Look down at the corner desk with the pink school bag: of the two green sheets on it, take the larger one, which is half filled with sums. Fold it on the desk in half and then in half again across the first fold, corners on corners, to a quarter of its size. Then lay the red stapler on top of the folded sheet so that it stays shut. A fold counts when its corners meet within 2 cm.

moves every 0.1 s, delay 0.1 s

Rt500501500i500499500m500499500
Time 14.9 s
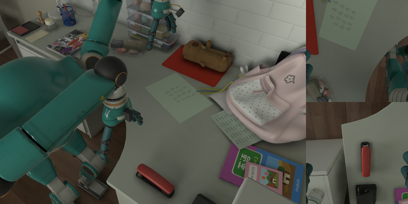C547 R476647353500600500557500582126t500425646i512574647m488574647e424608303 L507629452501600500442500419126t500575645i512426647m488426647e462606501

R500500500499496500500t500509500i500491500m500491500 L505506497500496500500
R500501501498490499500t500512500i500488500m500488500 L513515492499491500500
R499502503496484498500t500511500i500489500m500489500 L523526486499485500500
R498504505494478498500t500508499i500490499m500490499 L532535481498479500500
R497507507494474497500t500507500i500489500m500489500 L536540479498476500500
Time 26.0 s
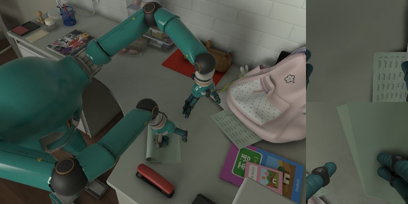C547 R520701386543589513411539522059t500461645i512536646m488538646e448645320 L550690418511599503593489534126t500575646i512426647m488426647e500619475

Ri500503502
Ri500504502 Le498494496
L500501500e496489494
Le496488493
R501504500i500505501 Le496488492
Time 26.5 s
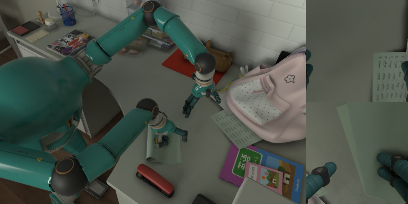C547 R520701386543590513411539522059t500461645i512536647m488538646e448645320 L550690418511599504594489534126t500575646i512426647m488426647e499617474

Ri500505501 L497500503500497501500e495490497
L489500508500491500500e493496509
Ri500506501 L479500515500484500500e491501522
L471500522500478500500e488504531
Ri500507501 L468500523500475500500
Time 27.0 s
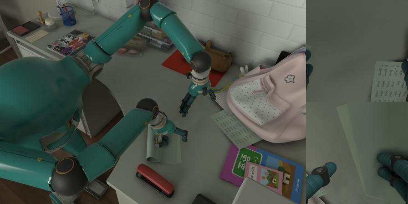C547 R520701386542590513411539522059t500461645i512536646m488538646e448645320 L545690422510599505588489546126t500575646i512426647m488426647e496613477

Ri500507501 L470501520500477500500
L474501517500479501500e490509524
Ri500508501 L470501516501477501500e482489512
L463501514501474500500
Ri500508501 L456501507501473500500
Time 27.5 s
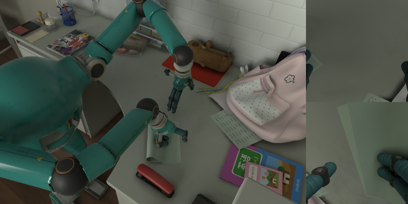C547 R520701386543590513411539522059t500461645i512537646m488538646e448645320 L528691432507599508560490579126t500575646i512426647m488426647e488616491

L452502497500473501500
L454509489500474501500
Ri500509501 L460519484500476501500
L474522488500484501500
L490520495
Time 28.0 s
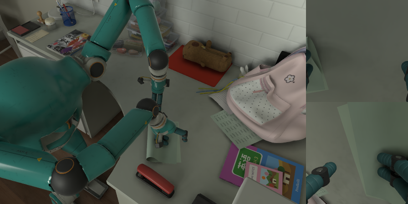C547 R520701386543590513411539522059t500461645i512537646m488538646e448645320 L504695431502599511516489598126t500575646i512426647m488426647e480604487

Ri500510501 L499516498
L500514499
L500509500
hold
Li500499500
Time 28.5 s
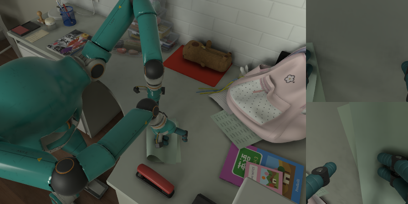C547 R520701386543589513411539522059t500461645i512537646m488538646e448645320 L501703429501600510511490599126t500575646i512426647m488426647e484606485

Ri500511501 L501503501501500500500
hold
hold
R500495500
R500484500
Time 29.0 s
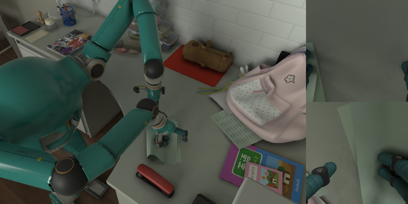C547 R520701386543589513411540522059t500461645i512537646m488538646e448645320 L501703429501600509511491599126t500575646i512426647m488426647e484606486

R501471500i500506500e498482501
R498464498499499501500i500495499e497477500
R490468490499497503500i500492499e494482492
R481478482499495506500e491487483
R474491477499494507500i500496500 Lm500501500
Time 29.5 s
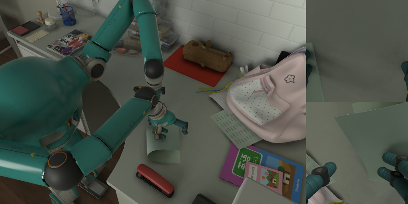C547 R519688385542590513410539521063t500461645i512544647m488538646e446637319 L501703429501600508511492599126t500575646i512426647m488425647e484606486

R471503477499494507500i500498500
R474515480499494507500
R480523484499495506500 Li500501500
R489532490500497504500
R498536495500498502500
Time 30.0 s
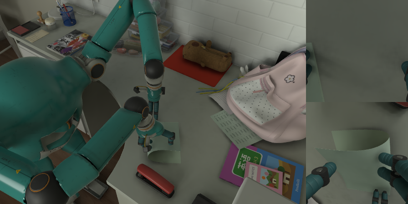C547 R504690373529595515404527509060t500461645i512539647m488538646e441638306 L501703429501600508511491599126t500575646i512425646m488425646e484606486

R503531498e502514500 Lm500502501
R505521500
R503511500
Li500502501
hold
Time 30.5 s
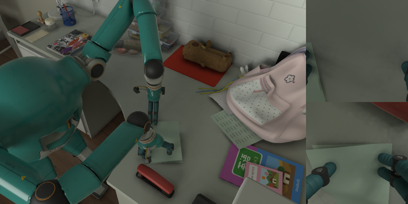C547 R504702372526595515404525508059t500461645i512537646m488538646e441645305 L501703429502600509510491599126t500575645i512425646m488425646e484606485

Ri500501502
L500500501m500503501
Ri500502502 L501493501
L500486499i500502501
L496489487499496500500i500501500m500499500
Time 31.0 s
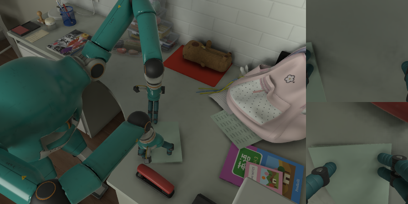C547 R504702372526595515403525508059t500461645i512537646m488538646e441645305 L501701429501600510510490599126t500575645i512426647m488427647e484606486

R501505500i500502502 L492497475498493500500i500499500
Ri500503502 L493502475498494501500e507491476
L495502482499496501500e499484474
L497501490499498500500e496488484
Ri500503502
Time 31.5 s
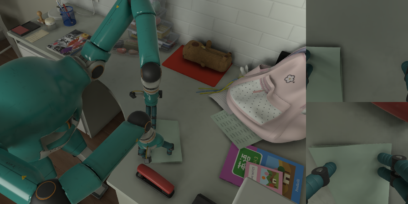C547 R504702372526595515403525507059t500461645i512537646m488538646e441645306 L498699419500600508502492600126t500575646i512426647m488426647e485601476

hold
Ri500504502
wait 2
Ri500504502 Lt500502499i500499499m500498499
Ri500505502 Lt500509495i500491496m500491496
Lt500518488i500481489m500481489
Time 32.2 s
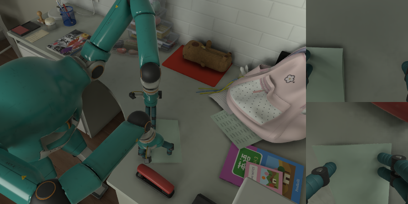C547 R504702372526595515403525507059t500461645i512537647m488538646e441645306 L497699419500600507502493600126t500576645i512425646m488425646e484600475

Lt500523483i500476484m500476484
Lt500519484i500480485m500479485
Ri500505501
hold
Ri500506501
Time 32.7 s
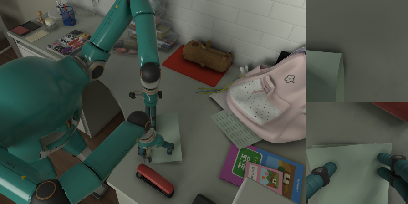C547 R504702372526595515403525507059t500461645i512537647m488538646e441645306 L497699419500600507502493600126t500600627i512400630m488400630e484600475

hold
hold
hold
hold
hold
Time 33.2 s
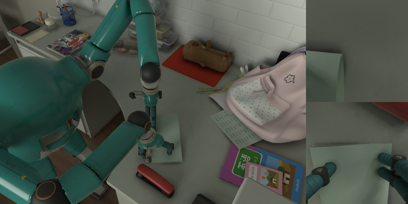C547 R504702372526595515403525507060t500461645i512538647m488538646e441645306 L497699419500600507502493600126t500601626i512400630m488398629e484600475

Ri500506501 L500505499e500497494
L500510499e500495488
L500515499e501493483
L501518500e502494480
L501515501e503497485
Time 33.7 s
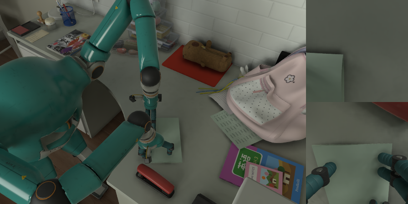C547 R504702372526595515403525507060t500461645i512538646m488538646e441645306 L497704418500600507502493600126t500601626i512400630m488398629e484598470

L501510501e503500492
L501505500e502500496
Li500498498e501500496
Ri500507501
L500503501i500497498
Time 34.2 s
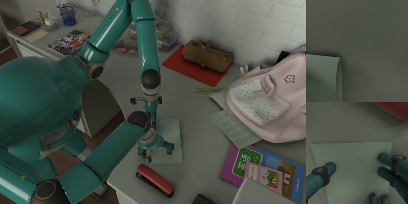C547 R504702372526595515403525507060t500461645i512538646m488538646e441645306 L498707418500600505502495600126t500601626i512399630m488398629e485597467

Ri500507502
hold
hold
Li500501501m500501501
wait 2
Ri500508501 Li500502501
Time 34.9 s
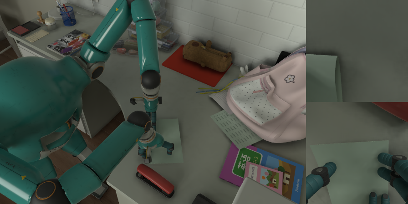C547 R504702372526595515403525507060t500461645i512538647m488538646e441645306 L498708418501600505502495600126t500601626i512396627m488396627e485597467

R501505500 Lm500502502
R500498500 Li500503502m500503502
R499489500
R493480504499502498500i500505501 L501502505502503500500e503503503
R484475508497503496500i500496499 L502503511502507500500e506510514
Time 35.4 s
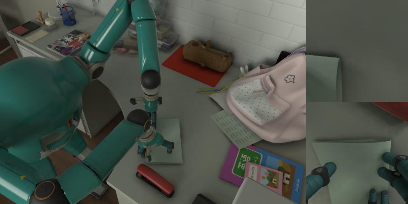C547 R503699372526595515404525508063t500461645i512544648m488538646e441644305 L498708418501600505502495600126t500601626i512398629m488398629e485597467

R476480514495504495500i500494499 L504503516503512500500e508517524
R470488518495505495500i500494499 L507503518503516500500e508522529
R467495521495505495500 L508504517503518501500e505519523
R466497521495504495500i500498500 L509503514503519500500e502512514
R465499520495503496500 L510503512503519500500e502507507
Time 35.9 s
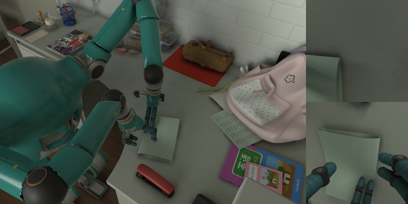C547 R488691381536593504407536513060t500461645i512539647m488538646e440634308 L501708424501600503528497596126t500601626i512398629m488398629e488607482

R465500519496502496500 L510503509503519499500e503505503
R465501518497501495500 L509503506503519499500
R464501517497500495500 L509503503503519499500i500501500
R463500516497500496500 L510503500504519499500i500501500m500501500
R464500515497500496500 L510503498504519499500i500499500m500500501
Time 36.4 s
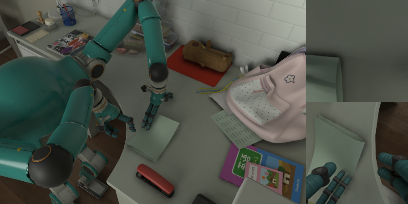C547 R471691389544590497411544513060t500461645i512538647m488538646e443627317 L506708426503600501556497583126t500601626i512398629m488398629e488611487

R470501511498500496500e503489523 L509503497503519499500m500499500
R478502508498500498500e502491518 L509504495502519499500
R488501504499500499500 L508502491502519499500i500502502m500503502
L506502489502519499500i500504503m500504503
L505502488502519499500m500505503
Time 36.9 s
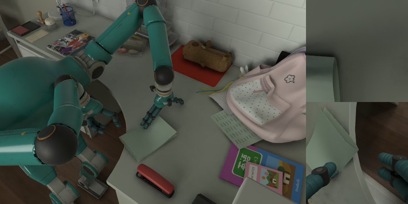C547 R457691395550586494414551511060t500461645i512538647m488538646e445622328 L512708421503600501583497556126t500601626i512395627m488395627e493616486

L505502487501519499500i500505503m500504503
L504503485501519498500
L503503484501519498500
L502504483501519498500
L501504483501519498500
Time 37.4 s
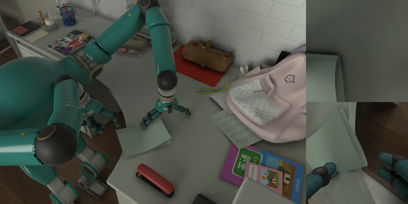C547 R457691395550586494414550511060t500461645i512538647m488538646e445622328 L514708414502600500596498527126t500601626i512399630m488399629e496613477

L500504483501519497500e505496479
L500504483501519497500i500500499e507501483
L499504483500518497500i500499499e506501484
L498504483500518497500m500499500e505501484
L498504485500515497500e505503487
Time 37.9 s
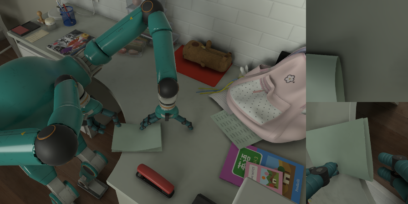C547 R457691395550586494414550511060t500461645i512538647m488538646e445622328 L513708404501600499600499493126t500601626i512399630m488399629e499613468

L498503490500511497500i500499499m500500499e504504492
R500500500 L499503495m500501500
hold
hold
L501503500499500497500
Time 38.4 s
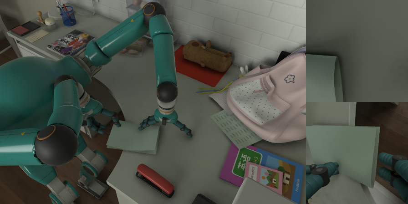C547 R457691395550586494414550511060t500461645i512538647m488538646e445622328 L512709400501600500597499476126t500601626i512398629m488398629e500614464

hold
hold
Li500499499
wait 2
R501513497500503504500
R502526495501506507500
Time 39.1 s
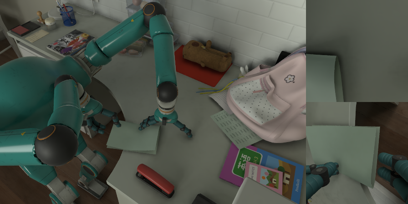C547 R457691395550586494414550511060t500461645i512538647m488538646e445622328 L512709399501600499597499475126t500601626i512398629m488398629e501614464

R505529495501505505500
R507526497500502500500
R508520498499500497500
R509514499499500495500
R513506498499500494500
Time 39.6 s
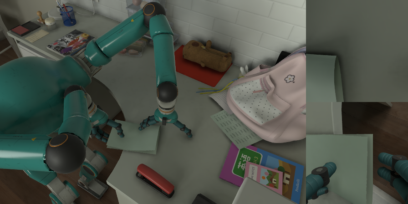C547 R459704393545589491413546516060t500461645i512538647m488538646e448631328 L512709399501600499597499475126t500601626i512398629m488398629e501614464

R515499497499500494500
R514493497
R511489498
R507485499
R504482499 Lm500499499
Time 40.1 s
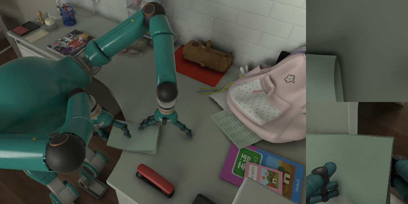C547 R466704391552585490417553516060t500461645i512538647m488538646e447630327 L512709399501600499597499475126t500601626i512398629m488398629e501614464

R503481499
R505482499
R508483499501500502500
R510484498501500504500t500498500i500502500m500502500 L501502500
R513485497501500504500 L501502500500500497500
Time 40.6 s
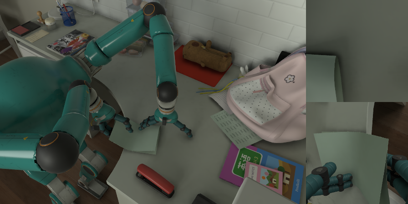C547 R469695391551585490416552516060t500461645i512538647m488538646e445625324 L512709399501600499597499475126t500601626i512397628m488397628e501614464

R515487497502500505500t500496500i500504500m500504500
R517488496503500505500i500503500
R518489495503500505500t500496500i500504500m500504500
R519490495504500504500 Lm500501500
R520493496504500504500t500496500i500504500m500504500
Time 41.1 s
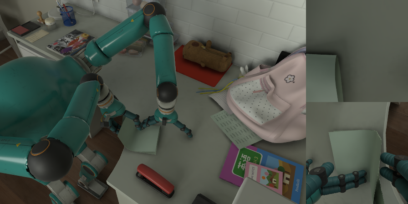C547 R477686389543590494412543518068t500457645i512542647m488542646e443624319 L512709399501600500597499475126t500601626i512397628m488397628e500614464

R521495495504500504500
R521497495504499504500t500498500i500502500e499503495
R520499495504499503500e500504497
R520500495503500502500
R519502496503500500500
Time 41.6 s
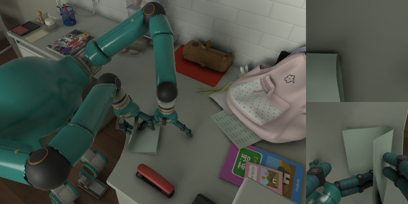C547 R488684387536593501408535520075t500454645i512545647m488545646e442627316 L512709399501600499597499475126t500601626i512398628m488398629e500614464

R518504496503500499500 Lm500499499
R517506496503500499500
R517508497503500499500
R515511498503500499500
R512514499
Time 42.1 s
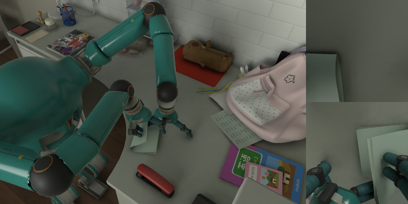C547 R498686385536593507409534522075t500453645i512545647m488546646e443632314 L512709399501600499597499475126t500601626i512397628m488397628e500614464

R509515500501500500500
R508514501501500500500
R505509500
hold
hold
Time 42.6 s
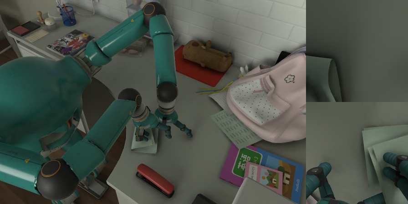C547 R503693385536593509409533523075t500453645i512545647m488546646e445637315 L512709399501600499597499475126t500601626i512397628m488397628e500614464

hold
R500501500
R503503499501500500500
R506506499m500499501 Li500501500
R508509498501500500500 L503499500m500501500
R507510499502500501500 L507495501
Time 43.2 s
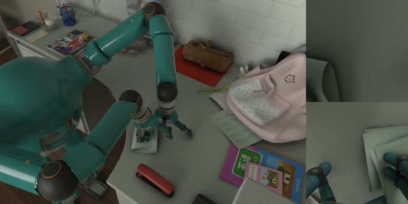C547 R504694385536593510409533523075t500454645i512545647m488546646e445638314 L512709399501600499597499475126t500601626i512397628m488397628e500614464

R505509499502500502500 L517492503
R504509499501499502500 L527491507i500497498m500497498
R503510500500499503500m500501500 L532492513
R503510500501499503500 L533492518i500497498
R502509500501499503500 L530491522
